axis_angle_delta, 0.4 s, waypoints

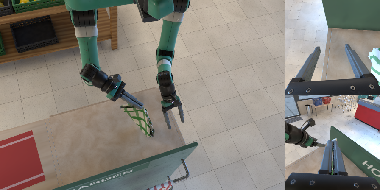R 369 -54 1438, 58 71 -40, 77 -64 0, 3. L 418 128 1245, 62 16 -77, 24 -97 0, 64. Base. Camera 810 -250 2488, -41 19 -89, 27 96 8

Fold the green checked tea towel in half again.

right position: -0.2 1.4 0.1; rotation: -0.14 0.46 0.88 0.6; gripper: 0.0
left position: 0.0 0.0 0.0; rotation: -0.48 0.87 0.08 0.4
base: 0.0 0.0 0.0
